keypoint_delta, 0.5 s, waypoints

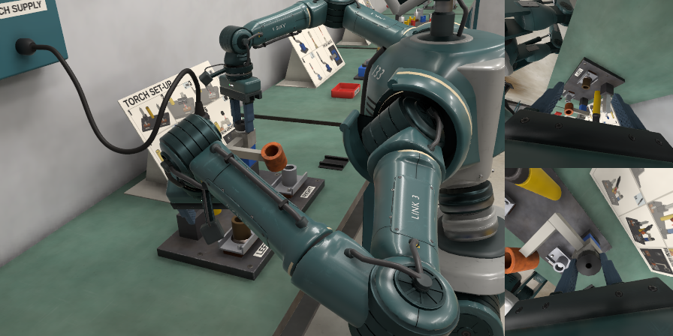R -52 419 1152, 0 100 0, -61 0 80, 40. L -76 394 671, 7 82 57, -99 0 11, 89. Base. Camera 1460, -3 42 91, 100 7 0

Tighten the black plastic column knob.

R498500499462500491535500507 L499500500500501500500500499 B500500500
